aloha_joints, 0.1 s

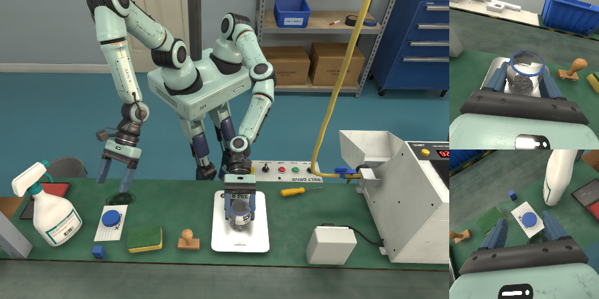R joints 67 17 16 129 -149 38 -27, 237 -591 133, 28 -68 -67, -93 -38 0, 73. L joints -17 102 48 49 6 -23 100, 544 -362 66, 66 -66 -34, -71 -71 0, 63. Torso joints 341. Camera 865 -725 796, -53 50 -69, 69 73 0
[-0.299, 1.780, 0.830, 0.858, 0.109, -0.402, 1.746, 0.67, 1.171, 0.298, 0.282, 2.258, -2.609, 0.663, -0.470, 0.78, 0.341]

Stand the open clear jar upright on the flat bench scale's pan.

[-0.299, 1.782, 0.829, 0.855, 0.109, -0.401, 1.746, 0.55, 1.172, 0.299, 0.283, 2.260, -2.612, 0.668, -0.468, 0.78, 0.341]
